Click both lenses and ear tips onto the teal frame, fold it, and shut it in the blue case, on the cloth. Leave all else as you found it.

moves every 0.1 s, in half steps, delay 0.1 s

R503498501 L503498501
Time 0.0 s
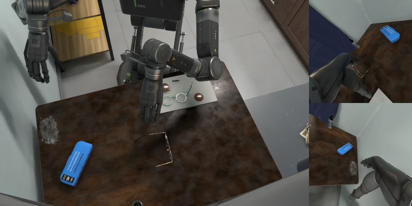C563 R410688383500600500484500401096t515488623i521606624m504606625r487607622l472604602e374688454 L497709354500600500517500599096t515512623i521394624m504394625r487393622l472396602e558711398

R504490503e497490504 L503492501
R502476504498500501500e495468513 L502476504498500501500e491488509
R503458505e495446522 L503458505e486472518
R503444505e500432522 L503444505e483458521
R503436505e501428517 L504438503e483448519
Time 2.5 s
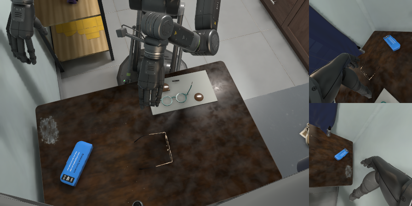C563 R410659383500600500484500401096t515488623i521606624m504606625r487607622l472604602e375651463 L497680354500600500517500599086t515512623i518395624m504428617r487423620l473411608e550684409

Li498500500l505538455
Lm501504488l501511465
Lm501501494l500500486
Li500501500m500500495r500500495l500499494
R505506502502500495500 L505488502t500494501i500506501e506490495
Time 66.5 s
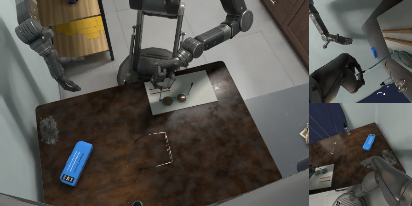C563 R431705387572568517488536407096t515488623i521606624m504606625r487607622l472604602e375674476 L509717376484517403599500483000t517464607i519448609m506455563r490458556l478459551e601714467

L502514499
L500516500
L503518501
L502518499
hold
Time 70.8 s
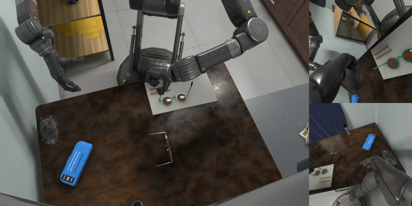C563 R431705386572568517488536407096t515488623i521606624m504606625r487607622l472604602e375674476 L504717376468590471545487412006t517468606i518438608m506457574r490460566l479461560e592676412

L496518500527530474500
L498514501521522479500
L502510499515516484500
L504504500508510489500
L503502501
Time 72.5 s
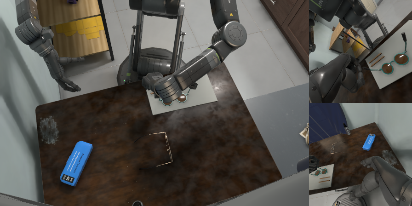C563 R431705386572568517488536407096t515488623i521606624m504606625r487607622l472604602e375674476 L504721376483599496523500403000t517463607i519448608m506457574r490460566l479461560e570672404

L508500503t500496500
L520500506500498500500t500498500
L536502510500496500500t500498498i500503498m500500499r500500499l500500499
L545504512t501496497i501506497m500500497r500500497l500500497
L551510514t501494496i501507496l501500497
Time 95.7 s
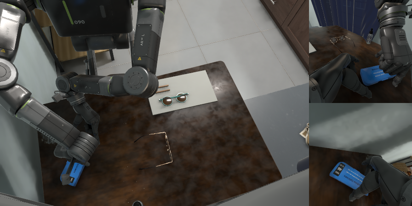C563 R427733311507600498406507532072t515488623i515606624m506543574r490540566l479539559e395646345 L435736333477572434405500532072t515512623i515395624m506456574r490460566l478461559e492677361

R502544504t500508501i500492501e504546503 L495548476t500492501i500511501e499542521
R501542502t500506500i500493500 L493544477t500494500i500502499
R501534502t500505500i500495500 L494534483t500498500i500500499
R501522502t500506501i500493501m500500499r500500499 L496522491499502498500t500493501i500505501m500500499r500500499
Rt500502500i500499500m500501500r500500499 L498510496t500498500i500503500m500500501r501500500
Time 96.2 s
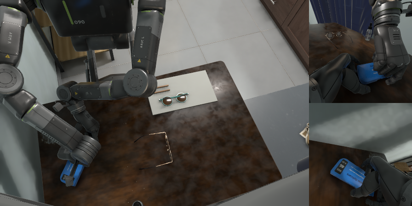C563 R428742311507600498406507532055t515499624i516594625m506543574r490540566l479539559e396655345 L434745328477572434405500532055t515500624i515405625m506456574r490460566l478461559e491684364

Rt500501500m500501500r500501500 Lt500499500m500500501r500500501
R501498502m500500501r500500501 Lr500500501
Rm500499500 L501498502
Lm500500499
Rt500505500i500494500 Lt500495500i500507500
Rt500511500r500500499 Lt500489500i500513500
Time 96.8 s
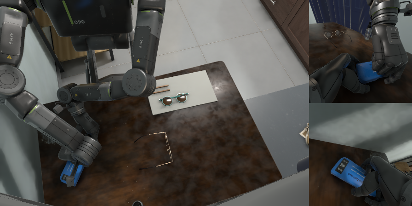C563 R428743311507600498406507532051t515502625i516592625m506543574r490540567l479539559e396656345 L434747327477572434406500533051t515498625i515408625m506456574r490460567l478461560e491685365

Ri500494500 Lt500489500
Rt499504500i499494500 Lt500496500
Rt500501500i500496500 Lt500498500i500504500r500500499
Rt500509500i500489500m500500498r500500498l500500499 Lt501490499i501511499m500500498r500500497l501500498
Rt501518498i501482499m500500497r500500497l500500497 Lt501482498i502519498m500500497
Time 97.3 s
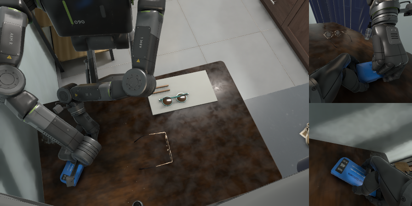C563 R428743311507600498406507532040t515509625i515585625m506543574r490540566l479539559e396656345 L434747327477572434406500533039t515491625i515418625m506456574r490460566l478461560e491685365

Rt501521497i501480498m500500497r500500497 Lt501480498i502520497m500500497r500500497l501500497
R501496502500502504500t502522497i502480498m500500497r500500497l501501497 Lt501478497i502522496m500500497r500500497
R503496501502502510500t501522497i502479497m500500497r500500497 Lm500500497r500500497l500500498
R504494503504500514500t501520498i501480498m500500497r500500497l501501498 Lm500500497r500500497l500500498
R504494503505500515500t501519498i501481498m500500497r500500497l500500498 Lm500500497r500500497l500499498
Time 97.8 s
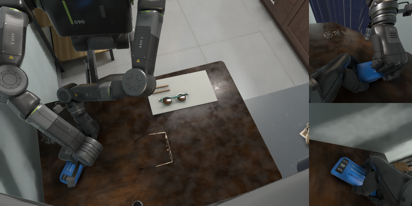C563 R428743311503600499406504533037t515511624i516583625m506543569r490540561l479540555e398656346 L434747327477572434406500533037t516489624i516420625m506456569r490460561l479460556e491685365

R503494501505500515500t501517498i501484498m500500497l500500498 Lt500479498i501521497m500500497l501499498
R503494501505500515500t501515499i501486499m500500497r500501497l500500498 Lt500480498i501520497m500500497r500499497l500499498
R503494501504500514500t502514499i501487499m500500497l500501498
Rt502513499i501488499m500501498 Lt499481498i502519497m500499498l500500498
R499496503m500501498r499501499 Li502518497m500499498r499499499l500499498
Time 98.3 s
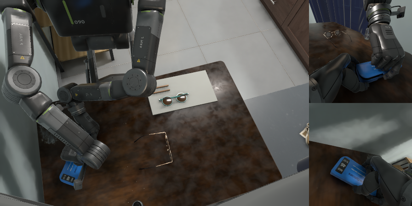C563 R428742311493600503406492532037t515511624i515582626m506543564r490541557l479541552e405659347 L434746327477572434406500533037t516490624i515420625m506456565r490459557l479459553e491684365

Rt502515499i501487499l500501499 Lt498482498
R499496503 Lr499499499
Rt501512499i500490499r500501499 Lt498483498i502517497r500499499
R503498501t500504500i500497500r501500500e504512503 Li502517498r500498499
R504496500500500500500t500499500i500501500l500499501e498516501
R504488500496500491500t500498500i500501500r500499501e471492496 Lt498482498
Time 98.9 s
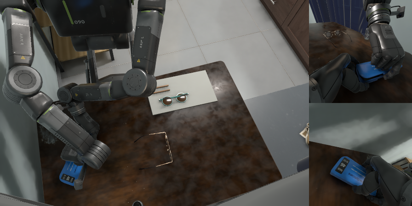C563 R428742311493600502406492532038t515510624i516583626m506544563r490542556l478542551e406659347 L434746327477572435406500533038t516490624i515421625m506455563r490458556l478458551e491684365

R501478502492500477500t500498500i500501500e440470486
R498468501488500466500t500497500i500501500
R499466503488500466500i500502500
R510462498493500475500
R522460496497500488500
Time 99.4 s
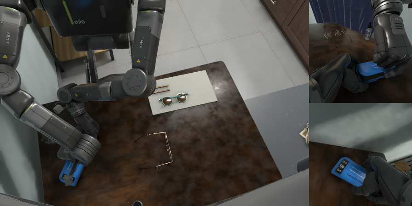C563 R429738311511599496406512532043t515507624i516586626m506544563r490541557l478541552e392654345 L434747327478572434406500533038t514490624i515420625m506455563r490457556l478458551e491685365

R531462492
R538464491 Lt501483498
R535472490500500500500
R531478492
R520486495
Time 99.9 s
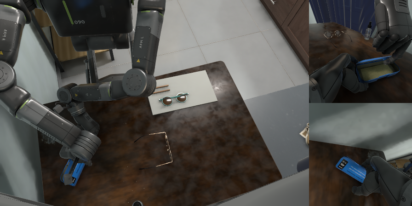C563 R436730308516599494407517532044t515507624i516587626m506544563r490541557l478541552e394650345 L434747327477572434406500533038t514490624i515420625m506455563r490457556l478458551e491685365

hold
hold
hold
L503498501t501491500i501508499
L504498500t500501500i500501500
Rm500500503r500500502l501500501 L506498499i500499500
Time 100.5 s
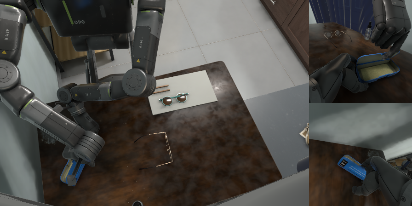C563 R438728308516599494407517532044t515507624i516587626m506544563r490541557l478541552e396649345 L434747327477572434406500533038t514490624i515420625m506455563r490457556l478458551e491685365

Rm500500506r500498503l501498503 L504496500t500501500i500498500
Rm500500506r500500505l501497503 L504482505t500501500i500498500
Rm500500506r500500504l500499505 L506468508t500502500i500497500
Rm500499505 L514460511t500507500i500491500m500501504r500502504l500501503
Rm500499504r500500502 L527462510t501509500i500489500m500502507r500501503
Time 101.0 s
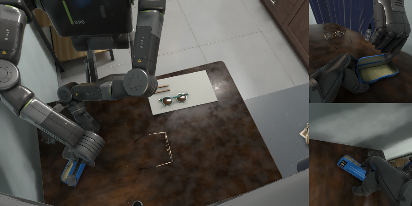C563 R438728308516599494407517532044t515506624i516587626m506544570r490540562l479538556e396649345 L435744328477572434406500533042t514493624i515417625m506455563r490457556l478458551e492683364

Rr500500502l501500502 L538476506t501506500m500502508r500502507l501502506
Rr500500502 L545492501m500500506r500500504l500501503
Rr500500502 L540504496m500499504r500500504l500500503
R503498501 L531510494m500499503r500500502l500500502
R513496498 L516508497r500500502
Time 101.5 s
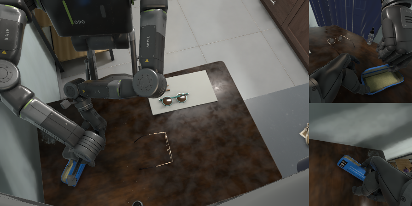C563 R438728308516599494407517532044t515506624i516587626m506543574r490540565l479539559e396649345 L443740328477572434406500533055t515501624i515406625m506457572r490459563l478460556e500680362

R522494496
R530492493 L501500502r500501501l501500501
R531494490 L501500502500498500500r500501501
R533498491 Lt498499500
R531502492e537526509 Lr500500501l500501501
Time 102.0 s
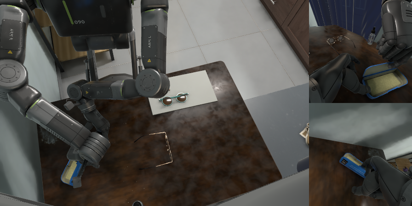C563 R443727306516599494407517532044t515506624i516587626m506543574r490540566l479539559e402650346 L445741328477572434406500533055t516501624i515406625m506456574r490459565l479460559e502680362

R530504493e534530511 Lr500500501
R523504493e528526509 Lt497498500
R516500497 Le498494496
hold
hold
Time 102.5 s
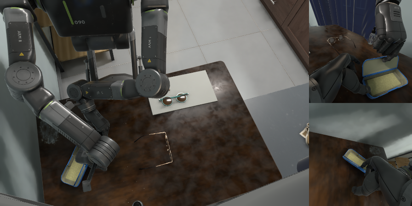C563 R449728304516599494407517532044t515506624i516587626m506543574r490540566l479539559e410655348 L445741328477572434405500532056t516502624i515406625m506456574r490460566l479461560e502680362

Lt497498500
hold
R500488500 L501488502
R500470500e492496497 L501464506e498466486
R500450500e487488495 L503440512e498438477
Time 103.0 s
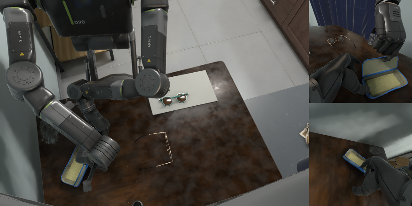C563 R450727304516599494407517532044t515506624i516587626m506543574r490540566l479539559e410655348 L445740328478572434405500532054t514500624i515406625m506456574r490460566l479461560e502680361

R499436503 L507422519t501500500e500420471
R499436503 L518428520503494505500t502501500e512432479
R499444503 L529444519509484514500e527448487
R502464504 L548460517517470521500e542454491
R501480502 L568466517523456529500e559444494
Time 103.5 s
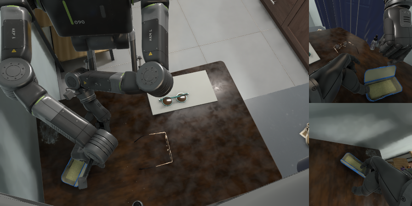C563 R450714304516599494407517532044t515506624i516587626m506543574r490540566l479539559e407650346 L449725332478573435404494526054t515500624i515406625m506456574r490460566l479461560e504665356

L581466517525448535500e576430497
L587466516526444536500e591432506
L590470517524442537500e598438516
L592472516524440537500e609458528
L594474515522440536500
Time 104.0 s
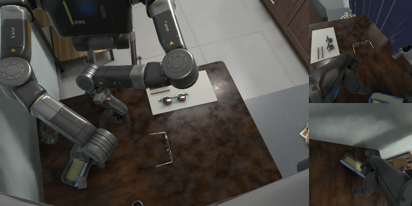C563 R450713304516599494407517532044t515506624i516587626m506543574r490540566l479539559e407649346 L469718336483580442408465480054t515500624i515406625m506456574r490460566l479461560e522651357

L593476514521440534500
L594478511518438533500
L592480507517436532500
L593484505515436531500
L595488504513436532500
